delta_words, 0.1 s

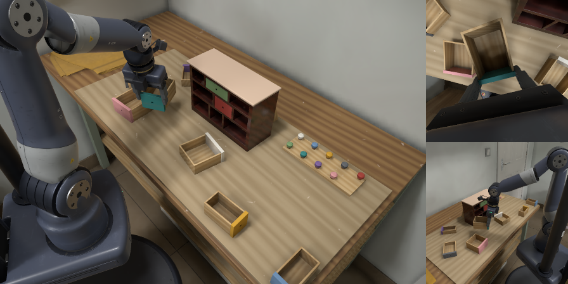R -177 611 773, 5 98 18, 96 0 -29, 73. Base. Camera 747, 1 72 69, 100 -1 0

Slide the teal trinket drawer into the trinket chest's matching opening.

R right 28 down 32 near 23 cw 20 close 9
